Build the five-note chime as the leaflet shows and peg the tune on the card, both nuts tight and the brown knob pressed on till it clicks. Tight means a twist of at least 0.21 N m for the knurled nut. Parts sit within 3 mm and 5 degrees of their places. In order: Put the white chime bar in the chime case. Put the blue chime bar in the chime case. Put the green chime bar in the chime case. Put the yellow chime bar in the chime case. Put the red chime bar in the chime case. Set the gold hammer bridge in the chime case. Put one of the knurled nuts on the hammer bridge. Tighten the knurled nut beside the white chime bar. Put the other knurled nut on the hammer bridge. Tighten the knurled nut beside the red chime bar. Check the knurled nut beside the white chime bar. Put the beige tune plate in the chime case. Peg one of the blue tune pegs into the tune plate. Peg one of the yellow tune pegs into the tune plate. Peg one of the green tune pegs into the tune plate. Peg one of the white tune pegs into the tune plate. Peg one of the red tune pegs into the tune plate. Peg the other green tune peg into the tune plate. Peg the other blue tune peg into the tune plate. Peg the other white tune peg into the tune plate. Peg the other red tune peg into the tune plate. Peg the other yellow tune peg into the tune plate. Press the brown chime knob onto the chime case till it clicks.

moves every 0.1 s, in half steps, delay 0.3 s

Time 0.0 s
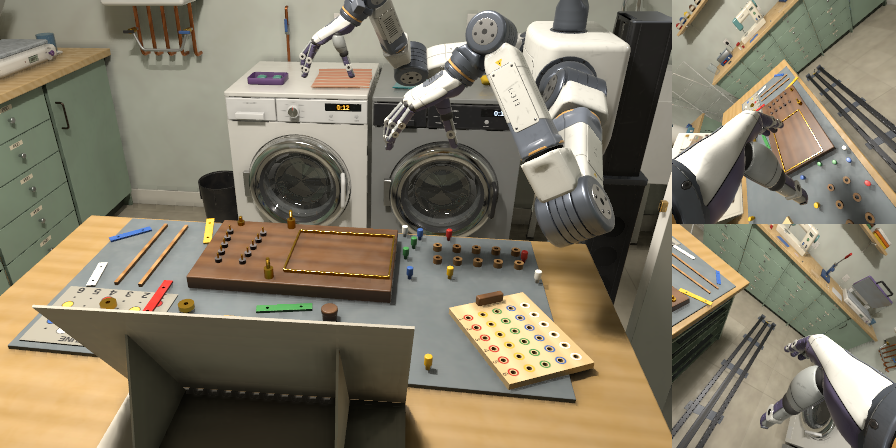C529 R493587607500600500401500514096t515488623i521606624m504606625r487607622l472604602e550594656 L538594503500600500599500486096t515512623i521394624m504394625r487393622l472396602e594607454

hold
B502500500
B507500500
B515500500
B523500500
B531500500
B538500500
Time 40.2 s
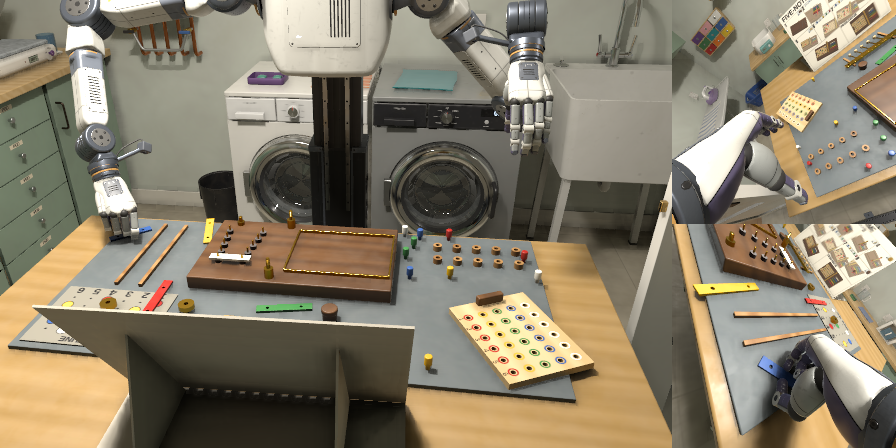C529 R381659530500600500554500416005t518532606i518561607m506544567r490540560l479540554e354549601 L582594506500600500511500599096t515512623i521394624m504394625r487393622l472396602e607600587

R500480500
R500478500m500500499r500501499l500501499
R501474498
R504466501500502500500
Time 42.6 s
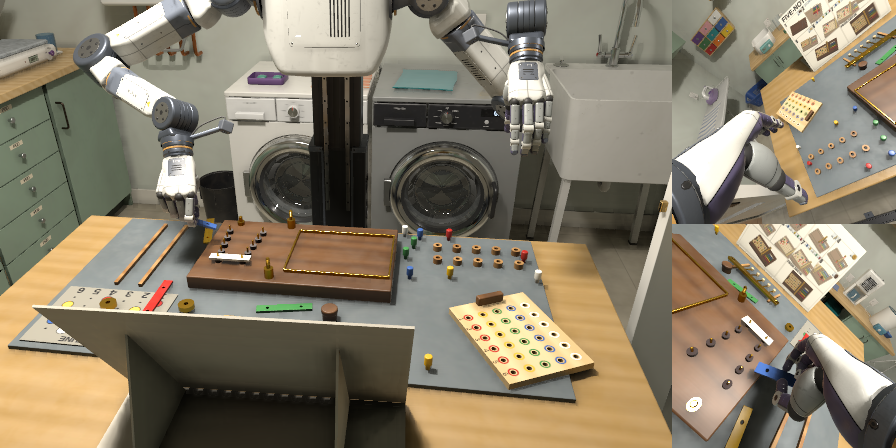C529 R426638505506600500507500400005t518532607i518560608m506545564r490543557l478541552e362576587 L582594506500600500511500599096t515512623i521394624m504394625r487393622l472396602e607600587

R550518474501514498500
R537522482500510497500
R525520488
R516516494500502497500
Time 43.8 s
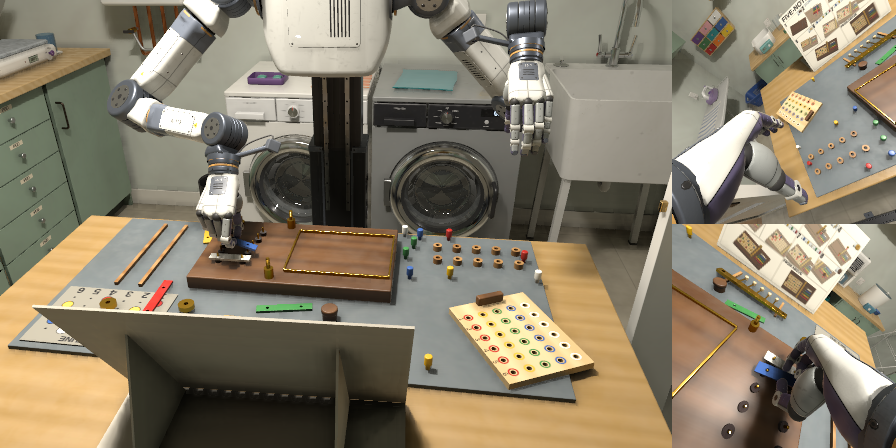C529 R447643495509600499486500401005t518532607i518560608m506545564r490543557l478541552e381596573 L582594506500600500511500599096t515512623i521394624m504394625r487393622l472396602e607600587

R497502498498500489500
R496504499498502486500
R496508499498502482500
R497510500497502481500
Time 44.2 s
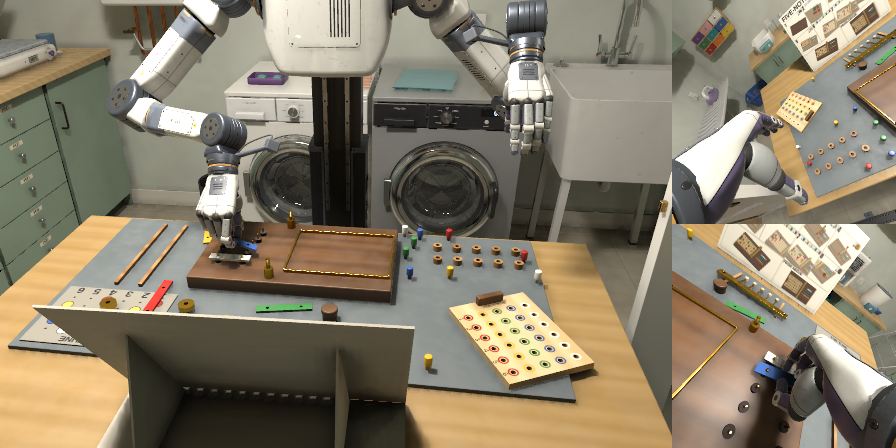C529 R447643495510600499486500401005t518532607i518560608m506545564r490543557l478541552e381596574 L582594506500600500511500599096t515512623i521394624m504394625r487393622l472396602e607600587

R496512499497500481500
R497510500497500483500
R498508499498500486500
R500506500498500489500
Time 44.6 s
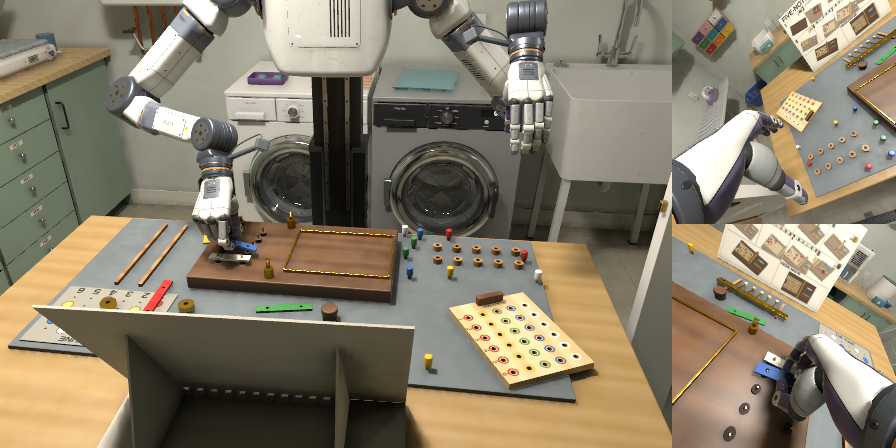C529 R447645494522598497485500401005t518532607i518560608m506545564r490543557l478541552e378595578 L582594506500600500511500599096t515512623i521394624m504394625r487393622l472396602e607600587

R500502500500500493500
R499500502501500496500
R500502500500500497500
R500502500
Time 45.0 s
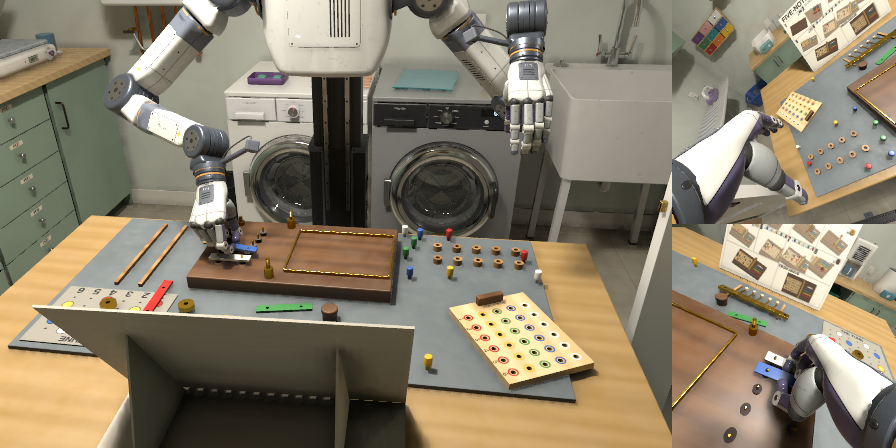C529 R447646494531595495485500401005t518532607i518560608m506545564r490543557l478541552e377594581 L582594506500600500511500599096t515512623i521394624m504394625r487393622l472396602e607600587

hold
hold
hold
R498502499
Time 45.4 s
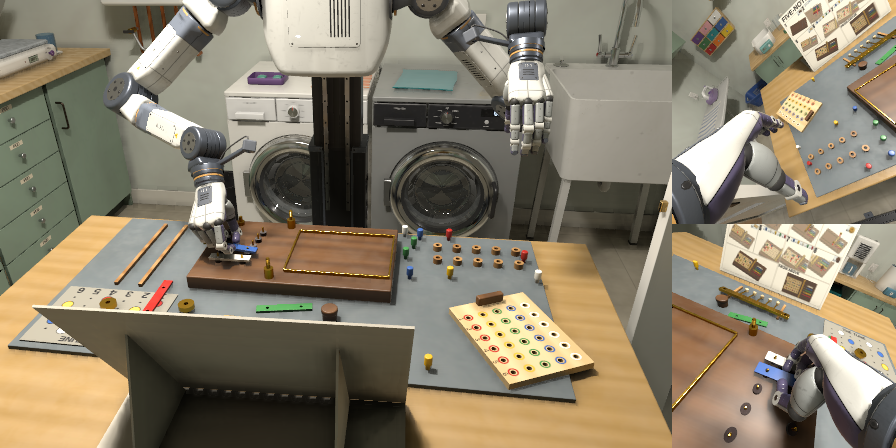C529 R447647494534594495485500401005t518532607i518560608m506545564r490543557l478541552e376594582 L582594506500600500511500599096t515512623i521394624m504394625r487393622l472396602e607600587

R498504499
R498506499
R500506500500498500500
hold
R500502500
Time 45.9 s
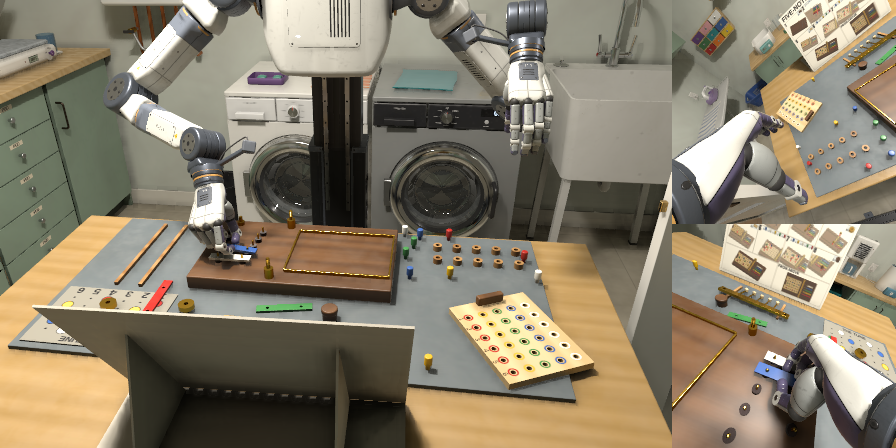C529 R446647494534594495485500401005t518532607i518560608m506545564r490543557l478541552e376594582 L582594506500600500511500599096t515512623i521394624m504394625r487393622l472396602e607600587

hold
hold
Rt500502499i500498499
Rt499500500i500499500
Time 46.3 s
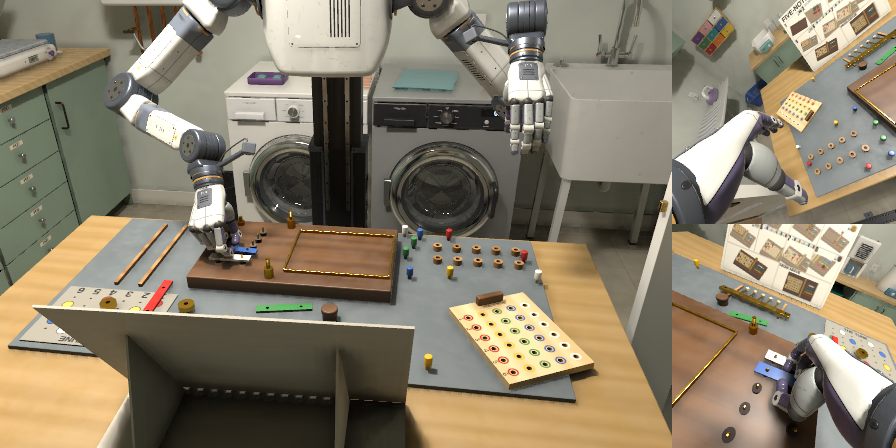C529 R446648494534594496486500401005t518532607i518560608m506545564r490543557l478541552e376594582 L582594506500600500511500599096t515512623i521394624m504394625r487393622l472396602e607600587

Rt500497501i500502500
Rt500495501i500505500
Ri499506500m500500501
Rt500498499m500499504r500500502l500498502
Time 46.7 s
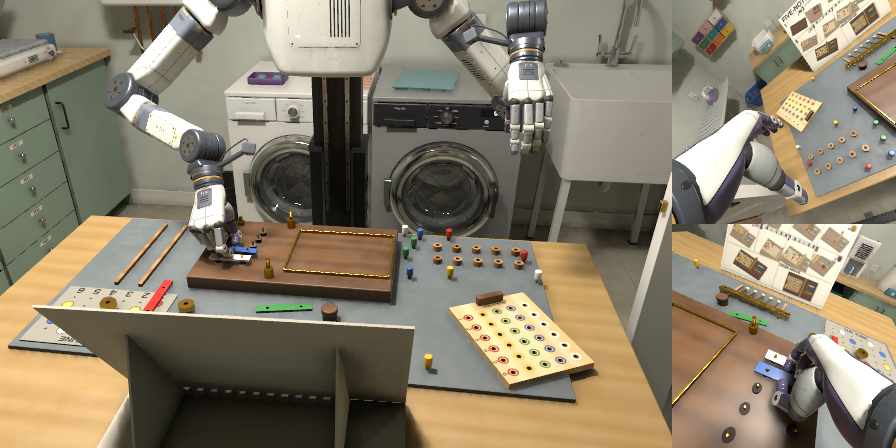C529 R446648494534594496486500401005t517532607i518560608m506545564r490543557l478541552e376594582 L582594506500600500511500599096t515512623i521394624m504394625r487393622l472396602e607600587

Rl500499503
Ri500501500l501499502
Ri500501500m500500501r500499502l501500501
R500498500l500500501
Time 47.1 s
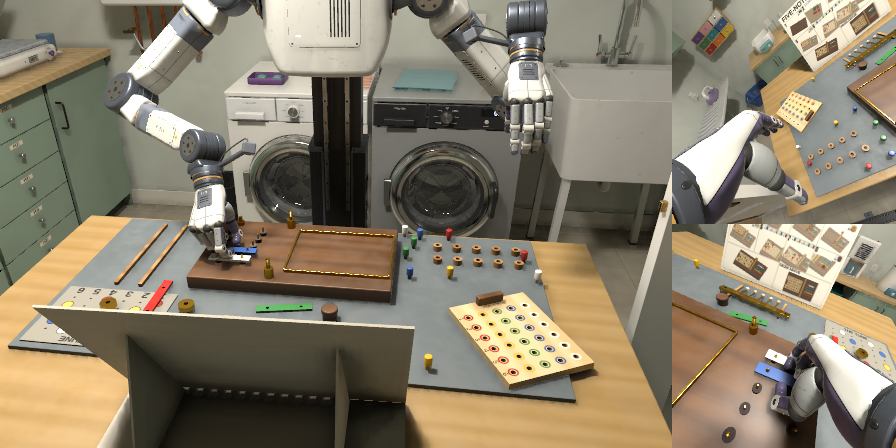C529 R446648494534594496486500401012t517527607i518565608m506544565r490543558l478541552e376594582 L582594506500600500511500599096t515512623i521394624m504394625r487393622l472396602e607600587

R500496500l500500501
R500490500m500500502r500499501l500500501
R500484500500500503500m500500504r500499503l500500502
R500478500501498506500m500500504r500499503
R504474498500494510500m500500503r500499503l500500502
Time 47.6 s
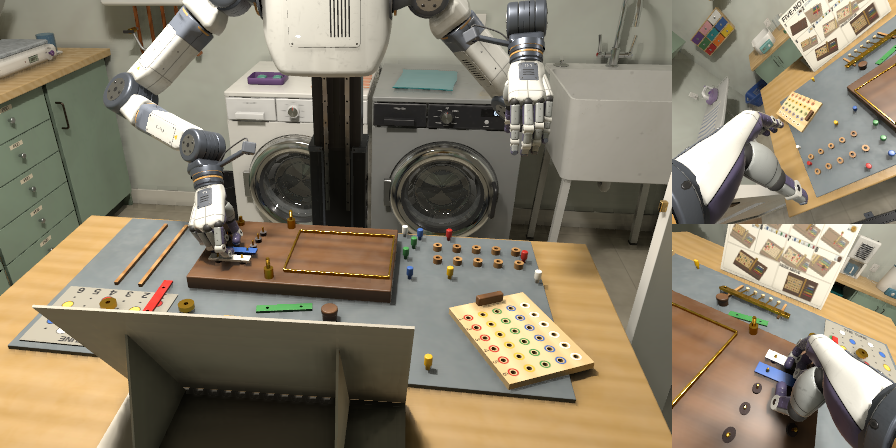C529 R446647494534594496486500401012t517528606i517566608m506544568r490542561l478540555e376594582 L582594506500600500511500599096t515512623i521394624m504394625r487393622l472396602e607600587

R507472493500488514500m500500502r500500503l501499503
R516470484499482519500
R521472473499476519500m500500501
R523476467497472518500e510486444
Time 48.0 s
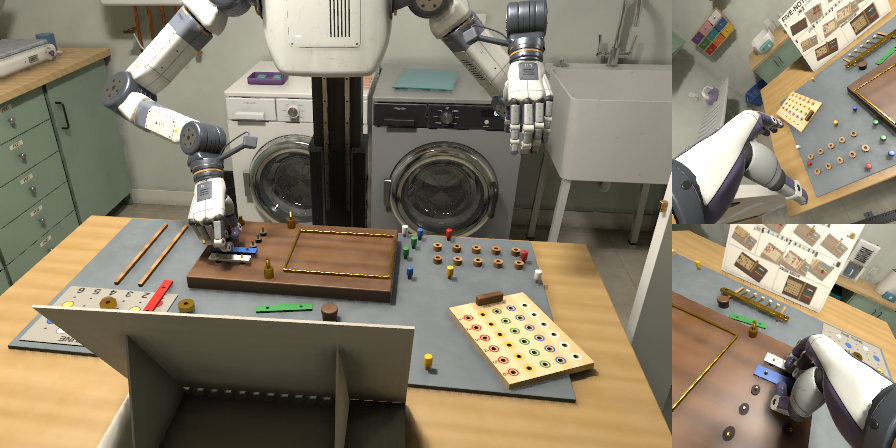C529 R446643494530595496488500401012t517528606i517566608m506544572r490540564l478540557e376593580 L582594506500600500511500599096t515512623i521394624m504394625r487393622l472396602e607600587

R522480464499472516500
R524480466499470516500
R527480465500470517500
R523482467499472516500
